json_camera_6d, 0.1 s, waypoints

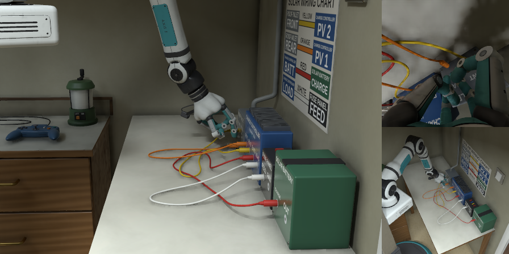R 116 25 1387, 57 78 25, 82 -56 -12, 27, tips 0 28 100, 26 -8 108, 10 16 150, -8 16 149, -25 -8 109. Base. Camera 456, 0 -96 -28
{"arm": {"position": [0.116, 0.025, 1.387], "rotation": [-0.046, -0.275, 0.960, 0.822, -0.556, -0.119], "gripper": 0.027, "thumb": [0.000, 0.028, 0.100], "index": [0.026, -0.008, 0.108], "middle": [0.010, 0.016, 0.150], "ring": [-0.008, 0.016, 0.149], "little": [-0.025, -0.008, 0.109]}, "base": [0.000, 0.000, 0.000]}

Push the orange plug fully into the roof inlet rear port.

{"arm": {"position": [0.114, 0.026, 1.387], "rotation": [-0.040, -0.275, 0.961, 0.822, -0.555, -0.125], "gripper": 0.019, "thumb": [0.000, 0.028, 0.100], "index": [0.026, -0.008, 0.108], "middle": [0.006, 0.010, 0.147], "ring": [-0.007, 0.010, 0.147], "little": [-0.025, -0.008, 0.109]}, "base": [0.000, 0.000, 0.000]}
